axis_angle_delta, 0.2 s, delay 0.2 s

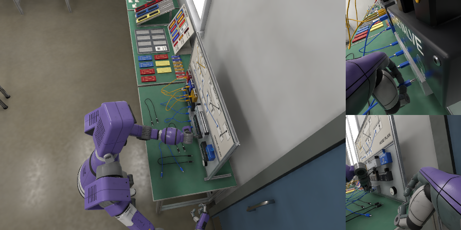R 475 -264 120, -10 86 -50, 80 37 47, 12, tips 18 28 106, 18 66 108, 6 43 74, -10 40 66. L 560 250 54, 25 1 -97, -1 -100 -1, 0, tips 18 -38 106, 18 -59 108, 6 -45 63, -10 -43 56. Base. Camera 167 -446 1576, 17 50 -85, 98 -19 8

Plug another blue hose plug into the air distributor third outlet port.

right position: 0.0 0.0 0.0; gripper: 1.2; thumb: 0.0 0.0 0.0; middle: 0.0 0.0 -0.1; ring: 0.0 0.0 -0.1
left position: 0.4 0.0 0.0; gripper: 0.0; thumb: 0.1 -1.2 -0.7; index: 0.2 1.1 -0.6; middle: 0.0 0.0 0.0; ring: 0.0 0.1 0.1
